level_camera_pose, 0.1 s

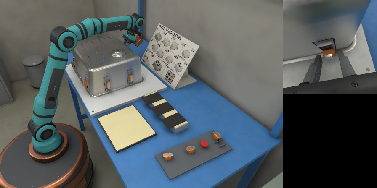R -130 724 1430, -44 86 -26, -50 0 86, 37. Base. Camera 794, 0 63 78, 100 0 0
R468681607456586474450500586037 B500500500

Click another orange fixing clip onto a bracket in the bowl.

R470680608456586474449500586037
